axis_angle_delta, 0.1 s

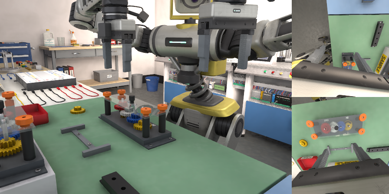R 403 8 201, 0 0 -100, 6 100 0, 77. L 340 289 222, 0 0 -100, 91 -41 0, 92. Base. Camera 818 516 285, -70 -67 -26, -69 72 0

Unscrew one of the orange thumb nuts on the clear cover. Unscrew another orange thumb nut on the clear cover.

right position: -0.9 -0.9 0.0; rotation: 0.00 0.00 -1.00 22.4; gripper: 4.7
left position: 0.4 -1.3 0.0; rotation: 0.00 0.00 -1.00 7.3; gripper: 6.8
base: 0.0 0.0 0.0
